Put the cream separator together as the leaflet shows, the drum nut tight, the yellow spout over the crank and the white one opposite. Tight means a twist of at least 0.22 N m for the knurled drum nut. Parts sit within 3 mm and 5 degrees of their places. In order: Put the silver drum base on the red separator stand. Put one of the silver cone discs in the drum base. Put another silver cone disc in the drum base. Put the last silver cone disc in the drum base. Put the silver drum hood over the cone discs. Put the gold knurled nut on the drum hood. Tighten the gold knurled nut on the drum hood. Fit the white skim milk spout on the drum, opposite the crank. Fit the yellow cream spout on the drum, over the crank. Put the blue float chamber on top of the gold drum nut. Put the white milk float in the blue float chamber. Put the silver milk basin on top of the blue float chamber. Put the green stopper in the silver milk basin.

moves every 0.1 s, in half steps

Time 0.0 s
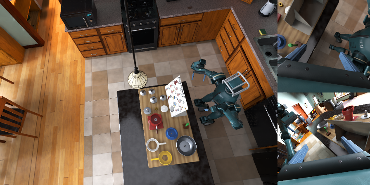C566 R638911464471528408411529536110e654964544 L657907381483593532592504538110e713908337

hold
R500498500 L500498500
R500490500e500490500 L500490500e500490500
R500480500e500480500 L500480500e500478500
R500470500e500470500 L500470500e501468498
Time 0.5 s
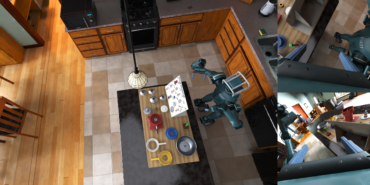C566 R638908464471528408411529536110e654962544 L657905381483593532592504538110e713906338

R500462500e500462500 L500462500e500462500
R500452500e498454499 L500452500e498456504
R500448500e497448497 L500448500e497452507
R500450500e499450497 L500450500e498454506
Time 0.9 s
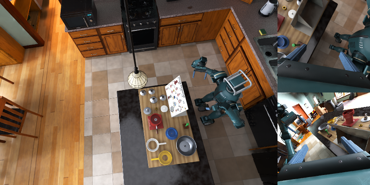C566 R638899464472528408411529536110e653953543 L657895381483593532592504538110e713897338

R500454500e500456500 L500456500e499456502
R500456500e500458500 L500456500e500458500
R500460500e502460501 L500460500e501460498
R500460500e500460500 L500458500e500458500
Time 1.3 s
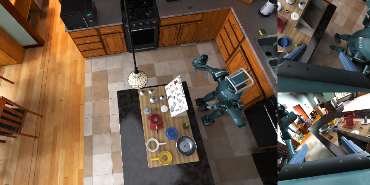C566 R638891464472528408411529536110e653943543 L657887381483593532592504538110e713888339

R500462500e500460500 L500460500e501460498
R500456500e500458500 L500458500e500458500
R500458500e500458500 L500460500e501458498
R500456500e500456500 L500456500e500456500
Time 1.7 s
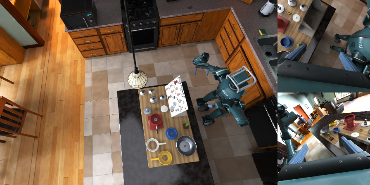C566 R638881464471528408411529536110e653935543 L657877381483593532592504538110e713879339

R500456500e500456500 L500454500e500456500
R500456500e502456501 L500456500e500456500
R500458500e500458500 L500460500e501458498
R500458500e500458500 L500458500e501458498
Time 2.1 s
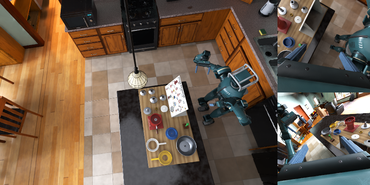C566 R638872464471528408411529536110e653925543 L657868381483593532592504538110e713870338

R500458500e500458500 L500456500e501456498
R500458500e502456501 L500456500e501456498
R500452500e500452500 L500454500e500454500
R500452500e500452500 L500454500e499456502
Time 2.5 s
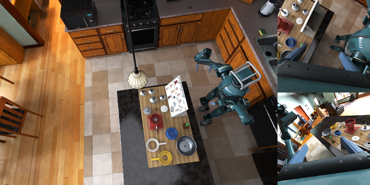C566 R638862464471528408411529536110e653916543 L657859381483593532592504539110e713861338

R500456500e500456500 L500456500e499456502
R500460500e502460501 L500458500e501458498
R500464500e501464503 L500464500e502460494
R500468500e503468503 L500470500e504462491
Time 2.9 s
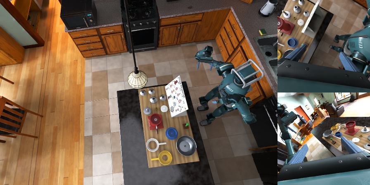C566 R638854464472528408411529536110e653908543 L657850381483593532592504538110e713852338

R500478500e503476503 L500480500e502474494
R500490500 L500488500e501488498
hold
hold
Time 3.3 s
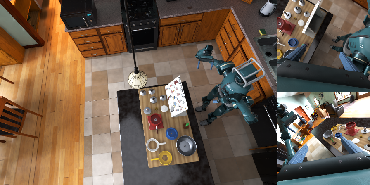C566 R638851464471528408411529536110e654905544 L657847381483593532592504539110e713848337

R500498500
hold
L500500500
B500499498
B501498493
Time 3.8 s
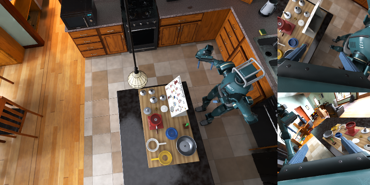C566 R638851464471528408411529537110e654904544 L657847381483593532592504538110e713848337

B503496486
B504494478
B505492471
B506490464
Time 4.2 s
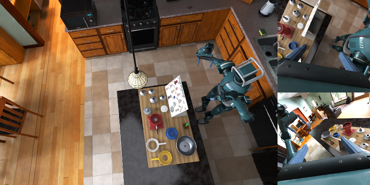C566 R638851472466528410414529542110e658904551 L651848388485593533594504533110e705848341

B508488458
B509486452
B509484447
B510482441
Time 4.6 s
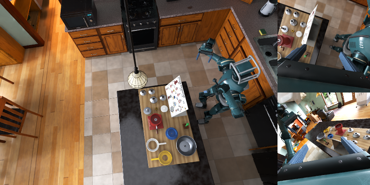C566 R638851487456528415419529551110e669904566 L642848403489593534598504522110e687848352

B510481436
B511480431
B512479427
B513478423
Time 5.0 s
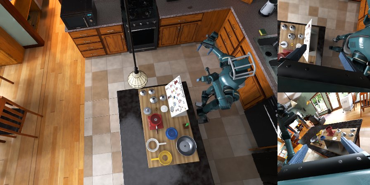C566 R643851517439528426432529568110e688904585 L629847434497593536600504500110e664848372

B513476419
B513476418
B514475416
B514474412
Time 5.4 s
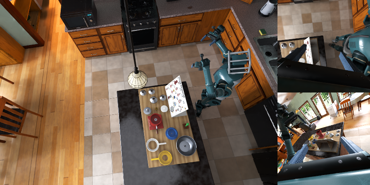C566 R656851547423528443450529582110e716904603 L622847470505593536597504477110e642848401

B514474412
B514474411
B514474412
B514474412
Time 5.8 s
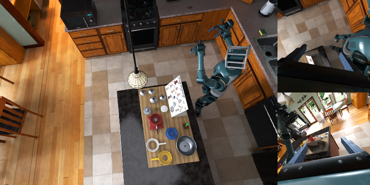C566 R677851575411528465473529592110e749904614 L625848509514593533588503452110e626848438

B514474414
B514475416
B513476417
B512477421
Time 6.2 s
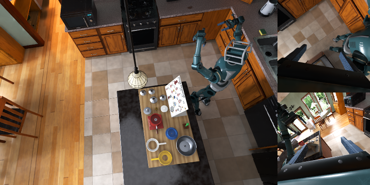C566 R701851594405528485493529596110e783904616 L635848541521593529576503435110e621848475

B512478425
B512479429
B512480433
B511482438
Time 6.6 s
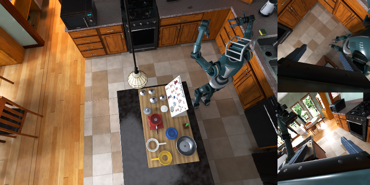C566 R730851609404528508516529594110e812904611 L654847572527593523558503419110e624848508

B509484443
B508486449
B508487456
B507489462
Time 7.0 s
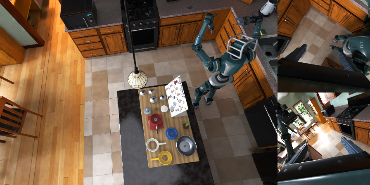C566 R750851614407528522530529591110e831904604 L670847589531593519545504411110e630848530

B506491468
B504493474
B503495482
B502497489
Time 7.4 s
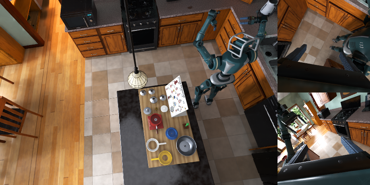C566 R761851615409528529537529588110e841904599 L679847597532593517538504408110e634848541

hold
B504499503
B509500510
B515500517
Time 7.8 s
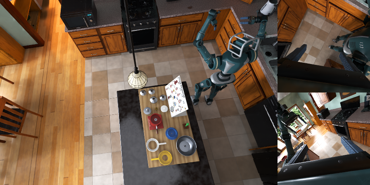C566 R761851616408528529537529589110e841904601 L678847598532593517538504408110e634848543

B521501523
B527501530
B533501536
B538501543
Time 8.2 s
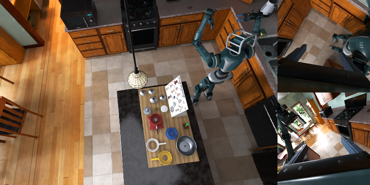C566 R750851628406528521529529591110e831904620 L669847603530593520546504411110e630848544

B544501549
B549502554
B553503558
B557504564
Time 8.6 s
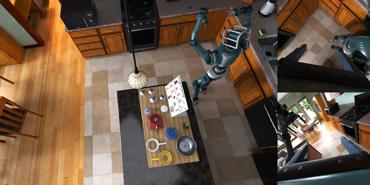C566 R728851648404528507515529595110e809904651 L652847610527593524559504419110e622848546

B561504569
B564504572
B568505576
B571505579
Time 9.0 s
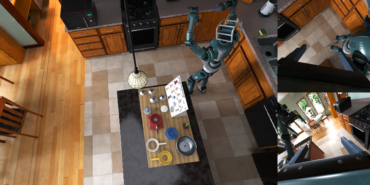C566 R693851667405528487495529596110e772904687 L627847615522593529574504433110e611848546

B573506582
B575506584
B576506585
B577506586
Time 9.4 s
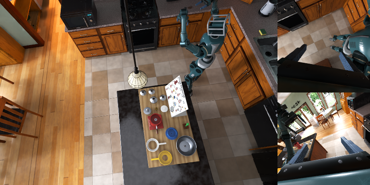C566 R649851681411528464472529592110e721904719 L597847614514593533588504453110e598848543

B577506586
B577506587
B575506585
B574506584
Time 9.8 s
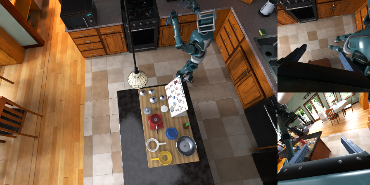C566 R601851683423528443450529582110e661904738 L567848606505593536597504476110e586848537

B573505581
B572505580
B569505577
B567505575
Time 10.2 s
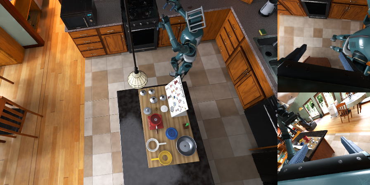C566 R557851675438528427433529568110e603904742 L542847592497593536600504499110e576848529

B563504570
B558503565
B554503561
B549502556
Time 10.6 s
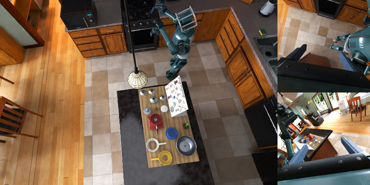C566 R526851662451528417422529556110e555904735 L526848577491593535599503516110e570848521

B545502550
B540502544
B535501538
B529501532
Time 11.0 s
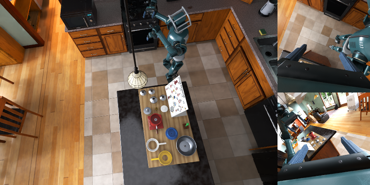C566 R501851646465528411414529543110e523904725 L514848562486593533595504531110e567848514

B522500526
B516500519
B511500512
B505500505
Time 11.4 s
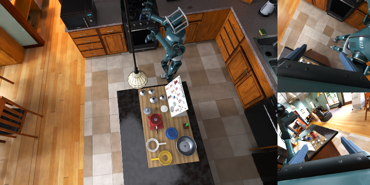C566 R493851639470528409412529538110e510904719 L510847556484593532593504537110e566848512

B504500501
B507500500
B513500500
B519500501
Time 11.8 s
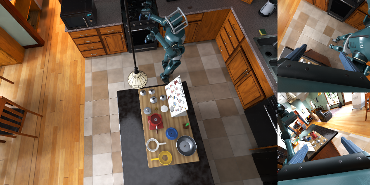C566 R491851639470528409412529538110e507904718 L508847556483593532593504537110e563848511

B525500501
B531500500
B536500500
B541500500
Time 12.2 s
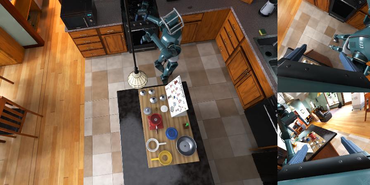C566 R478851636470528409412529538110e495904716 L496847554483593532593504537110e551848509

B546500501
B550500501
B555500501
B559500500
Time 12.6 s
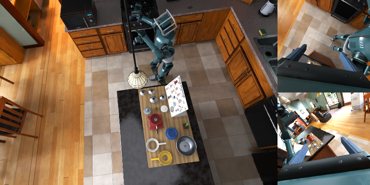C566 R461851633470528409412529538110e474904713 L479847551483593532593504537110e531848505

B562500500
B565500501
B569500501
B572500501
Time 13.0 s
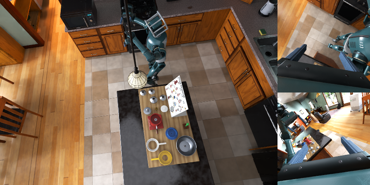C566 R431851628471528409412529537110e447904708 L449847545483593532593504538110e505848501

B574500500
B575500501
B576500501
B578500501
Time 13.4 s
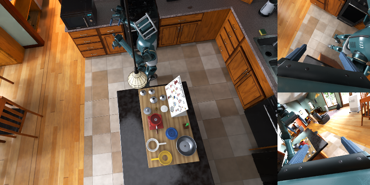C566 R404851623471528409412529537110e416904702 L422847541483593532593504538110e474848495

B577500500
B578500500
B576500501
B576500501
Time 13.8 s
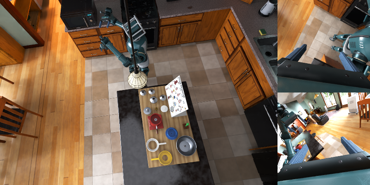C566 R368851616471528409412529537110e384904697 L387847534483593532592504538110e442848490

B574500501
B574500501
B571500501
B567500500
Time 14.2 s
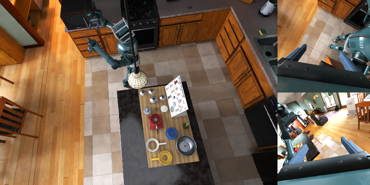C566 R338851611471528409412529537110e354904691 L356848528483593532592503538110e413848484

B565500500
B562500501
B558500501
B553500501
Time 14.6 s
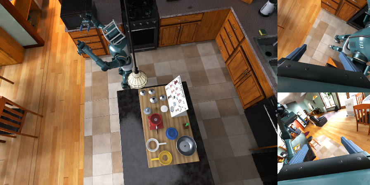C566 R315851606471528408412529537110e328904686 L334847524483593532592504538110e387848479

B549500500
B543500500
B539500500
B534501501
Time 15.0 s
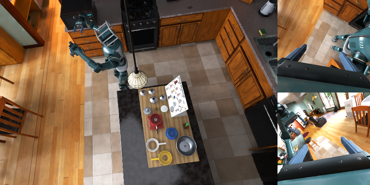C566 R294851602471528408411529537110e310904683 L313847520483593532592504538110e369848476

B529501501
B523500500
B518499500
B511500500
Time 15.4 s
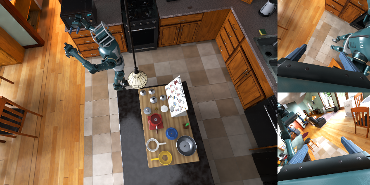C566 R284851600472528408411529536110e299904681 L302848518483593532592503538110e359848474

B506500500
B503500502
B506500507
B512500514
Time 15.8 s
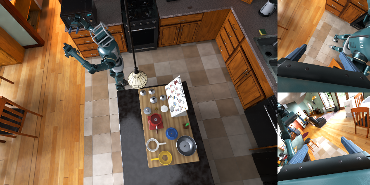C566 R282851599472528408411529536110e296904680 L302847517483593532592504539110e358848473

B520500521
B526501529
B532501535
B537502542
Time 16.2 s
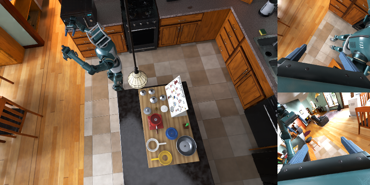C566 R271851589479528406409529529110e279904670 L297847509480593530589504546110e356848469

B542502547
B546502553
B551502558
B555503563
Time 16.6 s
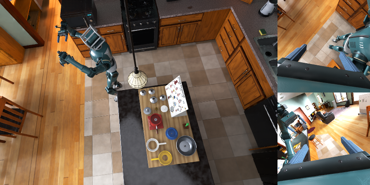C566 R253851567494528404405529515110e249904649 L290847492476593527581504559110e355848462

B560504568
B564504573
B568505576
B570505579
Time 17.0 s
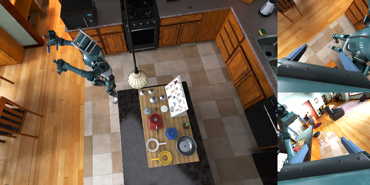C566 R233851533514528405404529495110e213904612 L285847467471593521567504574110e355848451

B572506582
B573506584
B575506585
B577506587
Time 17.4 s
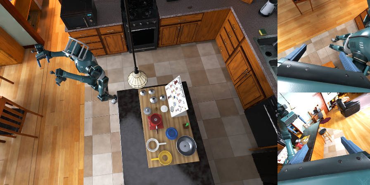C566 R220851489536528411408529472110e182904561 L287847437467593514547504588110e358848438

B578506588
B577506588
B575506586
B575506586
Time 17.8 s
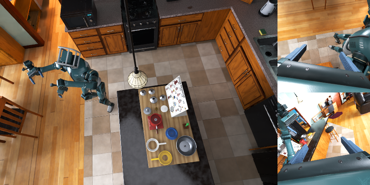C566 R218851440557528423419529450110e163904500 L296847407464593505523504597110e365848427

B573505583
B572505581
B569505578
B567505575
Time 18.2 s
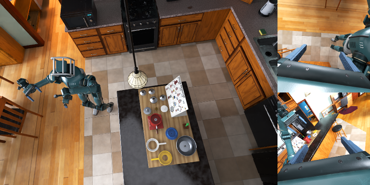C566 R227851396574528439433529432110e159904442 L310847382464593497500504600110e373848417

B563504571
B559504567
B554503562
B549502556
